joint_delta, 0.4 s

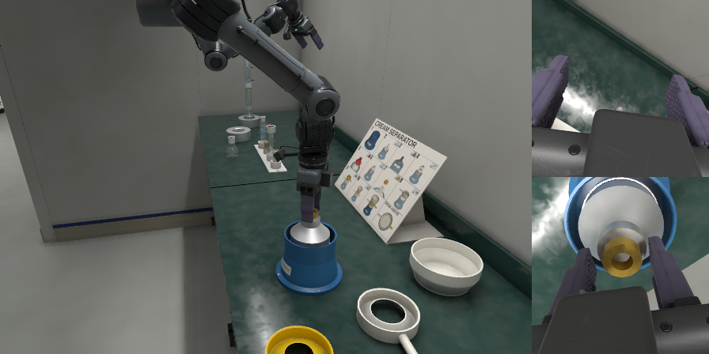R joints 3 75 -41 90 -52 -16 124, 290 -529 189, 0 0 -100, -56 -83 0, 52. L joints 17 22 -13 116 24 -94 14, 574 334 501, 61 25 -75, 40 -92 2, 94. Torso joints 766. Base. Camera 18 -1290 642, 19 89 -41, 98 -21 -2

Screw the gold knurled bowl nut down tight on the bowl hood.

R523508468502510507223500 B500500500
